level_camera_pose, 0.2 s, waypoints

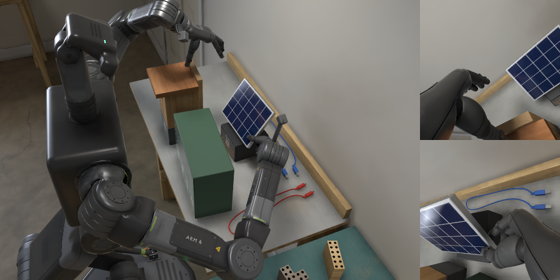R 138 917 924, -59 35 73, 74 58 33, 0, tips 15 38 124, 17 59 125, 7 45 63, -10 42 56, -22 41 51. L -18 733 1106, 4 99 10, -93 7 -36, 96, tips 15 12 123, 21 -106 124, 4 -106 125, -13 -107 122, -28 -104 102. Base. Camera 1049, 0 71 71, 100 0 0
R535729481441535573574558533000t500500500i500500500m500500500r500500500l500500500 L495683526504599510407507464096t500500500i500500500m500500500r500500500l500500500 B500500500

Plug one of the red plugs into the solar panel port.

R535729481441535573575558533000t503527487i502476489m500500501r500501500 L496683526504599510407507464096 B501500500
